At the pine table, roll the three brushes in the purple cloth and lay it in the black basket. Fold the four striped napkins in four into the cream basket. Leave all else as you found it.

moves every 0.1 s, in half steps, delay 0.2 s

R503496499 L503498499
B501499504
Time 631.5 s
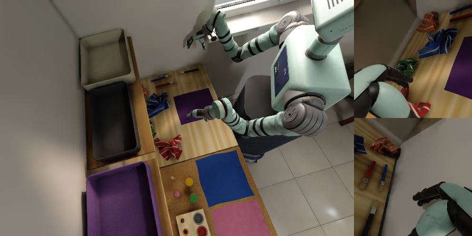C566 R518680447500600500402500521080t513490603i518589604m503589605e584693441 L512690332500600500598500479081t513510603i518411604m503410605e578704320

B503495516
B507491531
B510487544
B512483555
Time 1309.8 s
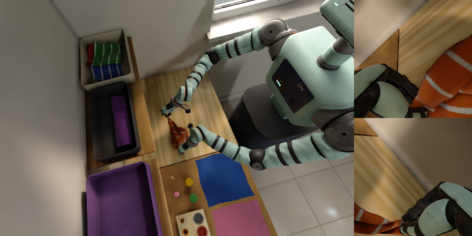C566 R470713348486599496405485471000t511530605i517541605m504540606e538670418 L492732301499600500582500557011t512474605i518450605m503451605e577683277

Lt501493500i500506500m500505500
Lt501493499i500506499m500506500
Lt500497499i500507498m500506500
Lt500493498i499505499m501502499
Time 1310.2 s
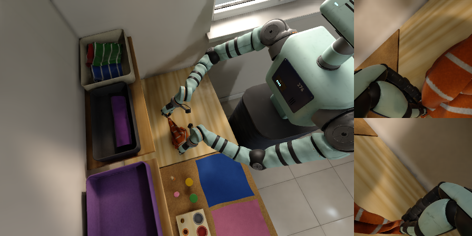C566 R470713348486599496405485471000t511530605i517541605m504540606e538670418 L492732300499600500582500557002t512470605i518455606m503456606e577683277

L503500499t501488497i499507498m501503498
Lt501484495i499508497m501503497
hold
L503498499
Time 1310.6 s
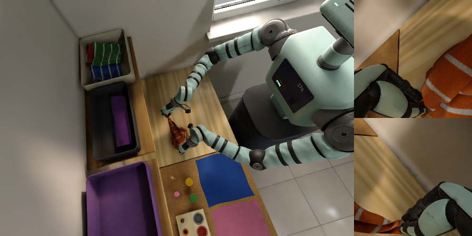C566 R470713348486599496405485471000t511530605i517541605m504540606e538670418 L492732300499600500582500557000t513470606i518458606m503458606e577683277

Li498508497
Lm500505498
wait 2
L503488499500504500500e492494491
L501478498500506500500
L499474497500506500500
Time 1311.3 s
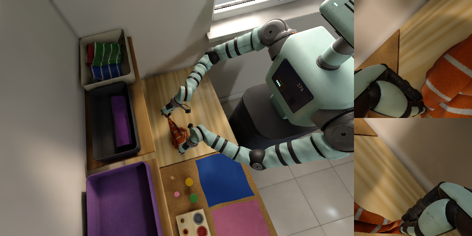C566 R469713348486599496405485471000t511530605i517541605m504540606e538670418 L492732300500600500582500557000t512469605i517457606m503458606e577683277

L500474500500506500500
L502482501500504500500
hold
hold
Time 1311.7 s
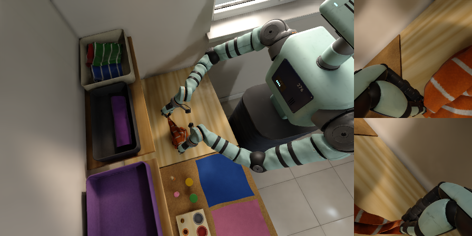C566 R469713348486599496405485471000t511530605i517541605m504540606e538670418 L491727300500600500585500553000t512469605i517457606m503458606e577682274

hold
R508490503501498498500 L504478499499506502500
R515484505501496496500 L508458501499514502500
R520484505502496494500 L511452499499516502500
R518484504 L513454500499514504500
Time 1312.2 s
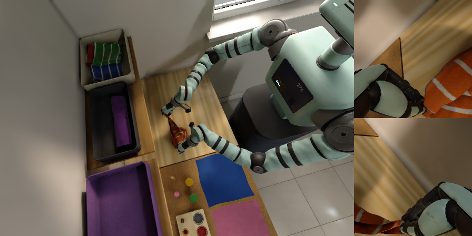C566 R470712348487599496406486470000t511530605i517541605m504540606e538670419 L492724300499600500587501550000t512469605i517457606m503458606e577683274

R517482506501498496500 L511454499499514504500
R519482506502496494500 L511454499497514501500e499494478
R523474508 L514454503498514499500
R527464509501498496500 L520454503501512498500
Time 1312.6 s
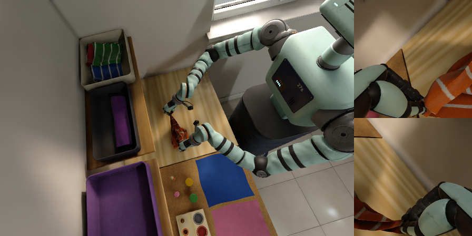C566 R474709349490599497406490468000t511530605i517541605m504540606e538669422 L494714300497600499592503540000t512469605i517457606m503458606e579683269

R530460510502500494500e495480520 L522452503501512498500
R532460511502500494500 L522452503501512498500
R530460510502498494500 L522454503501510498500
R528460510 L523454501501510496500
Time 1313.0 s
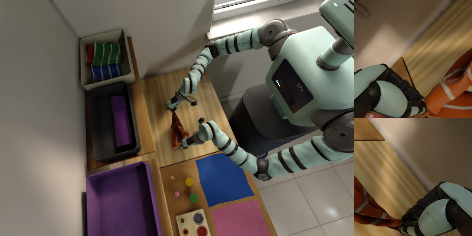C566 R480702352494600498406493467000t511530605i517541605m504540606e538666426 L498704301497600499595503530000t512469605i517457606m503458606e579683266

R530460510501498496500 L521452501501512496500
R530462510502500494500 L520452503501510498500
R527462507502500494500 L522456503501508498500
R525462508501498496500 L522458503501506498500e490496503
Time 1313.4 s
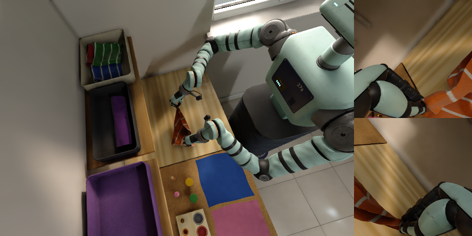C566 R486694354497600498406496466000t511530605i517541605m504540606e538662430 L502694302499600500598501522000t512469605i517457606m503458606e580683266

R525460506501498496500 L521458505499504497500e485488495
R523460506503500497500 L520458505499504496500e484482492
R523460508503500497500 L520458503501504496500e485486499
R525460508501498496500 L520458503501504498500e489492509
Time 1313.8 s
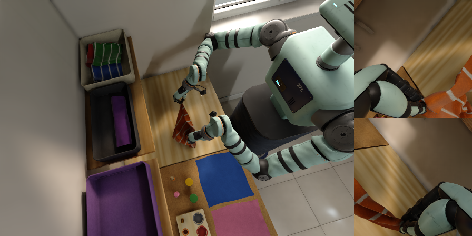C566 R492686356499600499406499465000t511530605i517541605m504540606e537659433 L507685303501600500598499518000t512469605i517457606m503458606e578682266

R527462509502498494500 L520458503501504498500e486488504
R525460508 L520458503499504497500e481480494
R521460507501498496500 L518460502499504496500e482482496
R517462506501498496500 L516462501501504496500e481478494
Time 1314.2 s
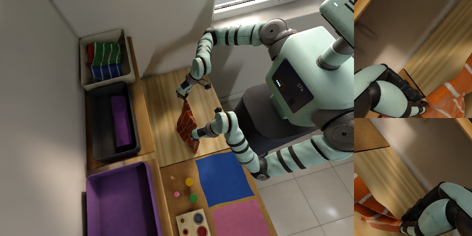C566 R497677358502600501407502464000t511530605i517541605m504540606e536653435 L511677304502600501599498515000t512469605i517457606m503458606e575680267

R516462503501498496500 L516462503501504496500e479468476
R518464504 L518464502e473454461
R517462506501498496500 L518462502501502496500e474444451
R517466506 L516464501501502496500e476438452
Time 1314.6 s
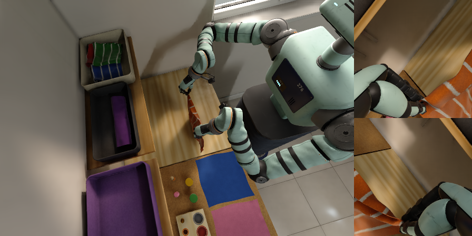C566 R500670360504600501407505463000t511530605i517541605m504540606e534647437 L514669304505600501599495512000t512469605i517457606m503458606e571674264

R512478502 L511476499
L507490498501502498500
R502496501
hold
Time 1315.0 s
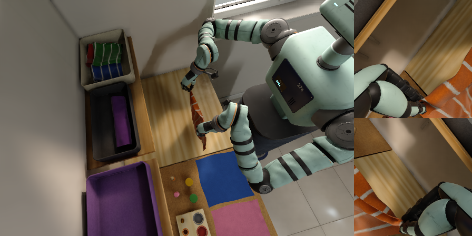C566 R503664361506600502408506462000t511530605i517541605m504540606e533642439 L517663305506600501599494511000t512469605i517457606m503458606e567663255

hold
hold
R503496497 L504496501
hold
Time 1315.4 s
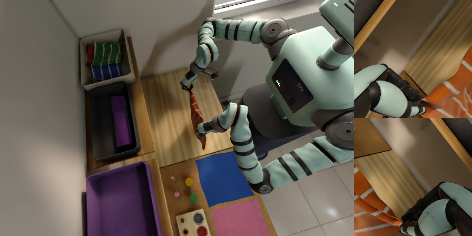C566 R503664361506600502408506462000t511530605i517541605m504540606e533642439 L517664305507600501599493510000t512469605i517457606m503458606e567663254

hold
hold
hold
hold
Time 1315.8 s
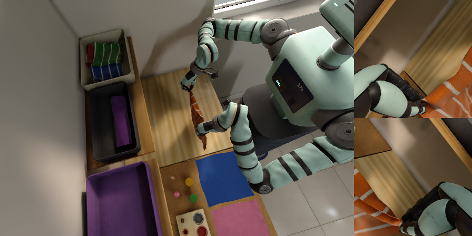C566 R503664360506600502408506462000t511530605i517541605m504540606e533641438 L517663305507600501599493510000t512469605i517457606m503458606e566663254

hold
hold
hold
hold
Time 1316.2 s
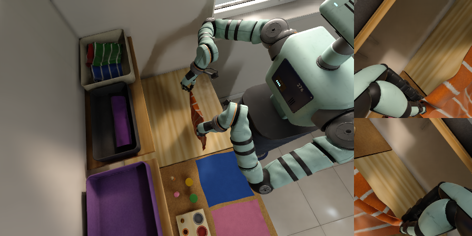C566 R503664360506600502408506462000t511530605i517541605m504540606e533641438 L517663305507600501599493510000t512469605i517457606m503458606e566663254

hold
hold
hold
hold
hold
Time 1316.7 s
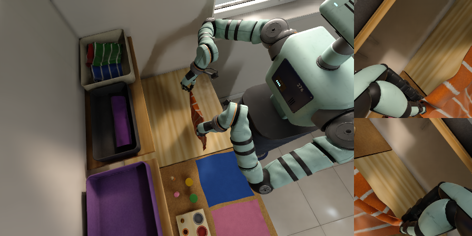C566 R503664360506600502408506462000t511530605i517541605m504540606e533641438 L517663305507600501599493510000t512469605i517457606m503458606e566663254

R503498499 L503504499
R500498500500502500500 L503512499e508514501
R500498500499502502500 L503516499499500502500e510512497
R502498501 L503516499e510514497
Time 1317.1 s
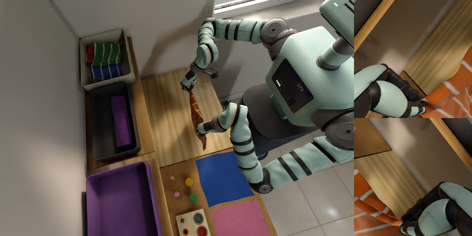C566 R503664360506600502407506463000t511530605i517541605m504540606e533642438 L517665305507600501599493510000t512469605i517457606m503458606e567663255

R501498503499502502500 L503514499501500503500e510514497
R499500502 L503514499e511512498
R492506497499502502500 L497514497499500504500
R487514496499502504500 L489516494499500504500
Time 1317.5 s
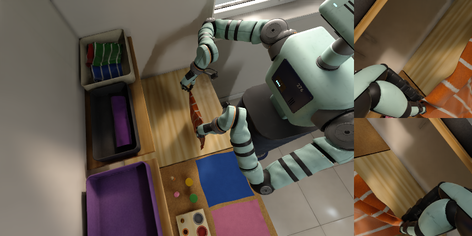C566 R502665361505600501407505464000t511530605i517541605m504540606e533642439 L517668305506600501599494510000t512469605i517457606m503458606e569666254

R485520495498502506500 L487518496501500504500
R483520494498502506500 L487516496500500506500
R482522496 L487518496500500506500
R485522495499500504500 L487520496500500506500
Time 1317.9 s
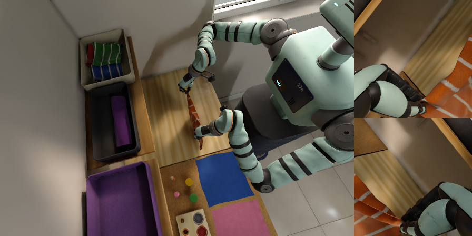C566 R499669360502600500406502465000t511530605i517541605m504540606e534645438 L514673304503600501599497510000t512469605i517457606m503458606e571670255

R485522495498500506500 L487520496
R483524494498500506500 L487520496499500504500
R473526493497500508500 L479524493499500508500
R465530492497500509500 L468526489499500510500
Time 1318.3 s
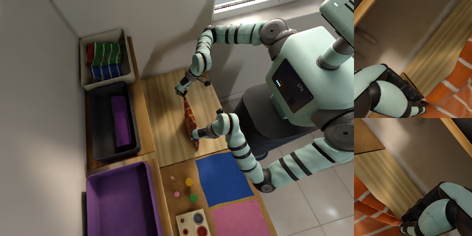C566 R494674359499600499406499465000t511530605i517541605m504540606e535650437 L510678303499600500599501510000t512469605i517457606m503458606e574672255

R461530489497500509500 L464528488499500510500
R461530489497500509500 L463528490501500511500
R466528488497500509500 L467526491501500509500
R468526489497500509500 L472524490499500508500
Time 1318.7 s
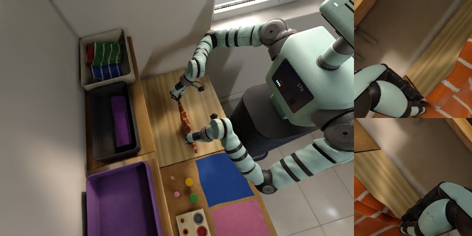C566 R487681357494600497406494466000t511530605i517541605m504540606e536656434 L503684301494600499599506510000t512469605i517457606m503458606e575673254

R469526492497500509500 L473524493499500508500
R469526492497500509500 L473526493499500508500
R469526492497500508500 L473526493499500508500
R469526492497500508500 L473524491499500508500
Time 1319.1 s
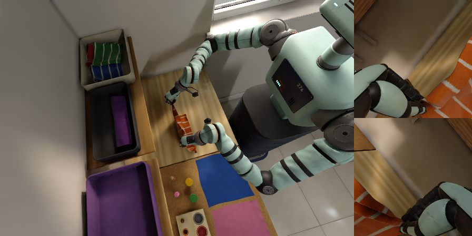C566 R478689355487599495407486466000t511530605i517541605m504540606e537660431 L495691299487599499599513510000t512469605i517457606m503458606e576673253

R470526490497500509500 L473524491501500509500
R471528492497500509500 L473526491501500509500
R473528493497500508500i500493497 L473528491499500510500
R471528492497500508500 L473528493499500510500
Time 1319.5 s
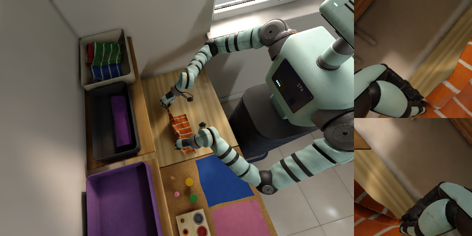C566 R470695353482598493408481466000t511530605i517541605m504540606e537664428 L488697297482598498598519510000t512469605i517457606m503458606e576673253

R472528490497500509500 L473528493499500508500
R469530492497502509500t502513496 L473528491499500508500
R467532491497500509500 L473530493499500510500
R467534491496500511500 L473534493501500511500
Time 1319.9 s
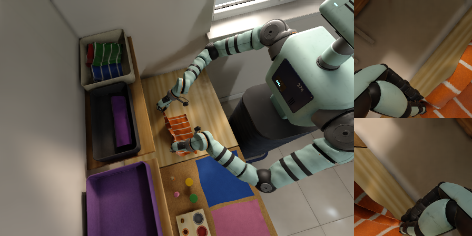C566 R463703351477597491409475466000t511529605i518540605m504540606e538666424 L481704295475597497596525510000t512469605i517457606m503458606e575674255

R467536491496500511500 L472534490500500513500
R471534492494500511500 L475532494498500512500
R482518496 L486518497
hold
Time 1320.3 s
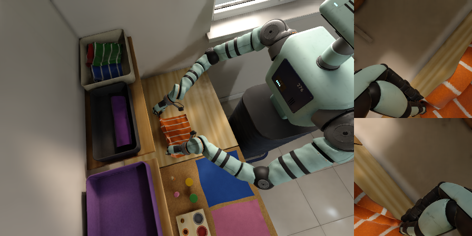C566 R455711349470595489411468467000t511529605i518540605m504540606e537669418 L474713294468595497594532510000t512469605i517457606m503458606e574674258

hold
hold
hold
hold
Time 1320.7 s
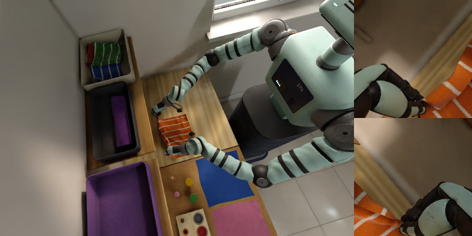C566 R453713349468594488412466468000t511529605i518540605m504540606e538670416 L473714294466594496594534509000t512469605i517457606m503458606e574675259

L500498500
hold
L501496498
hold
hold
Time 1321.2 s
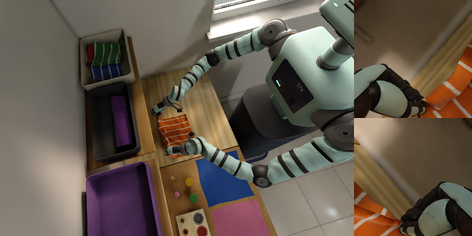C566 R453713349468594488412466468000t511529605i518540605m504540606e538670415 L473714293466594496594534509000t512469605i517457606m503458606e573675260

hold
R518494504504502495500 L514494503502498494500
R532488506506502489500 L525490506502498488500e499496491
R537486508505502485500 L529488508501498485500
R538488507505502485500 L530488506501498484500
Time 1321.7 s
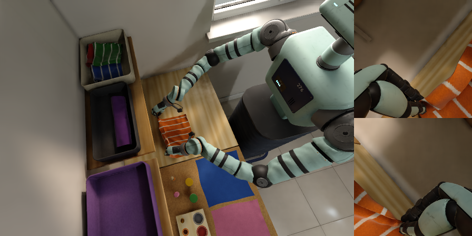C566 R455713349469595489411467468000t511529605i518540605m504540606e538670416 L473714293468595497594532510000t512469605i517457606m503458606e574675259

R533492507504502487500 L526492505503498484500
R532498506504502487500 L524498504503498486500
R530500506504502487500 L524500504502498488500
R530498506504502489500e497492508 L524500504502498488500
